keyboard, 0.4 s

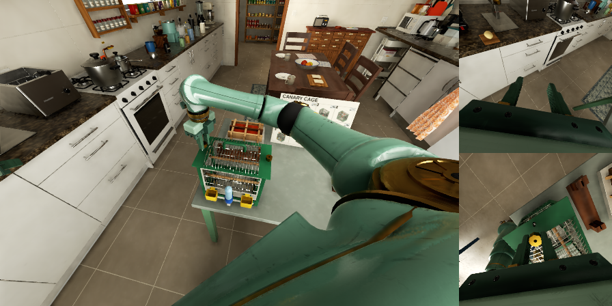R -98 410 425, 0 100 0, 53 0 85, 22. L -597 319 241, -44 57 69, 84 -1 54, 50. Base. Head -33 47. Camera 694, 0 74 68, 100 0 0

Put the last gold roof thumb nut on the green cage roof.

R> a11 f9 w8 x22
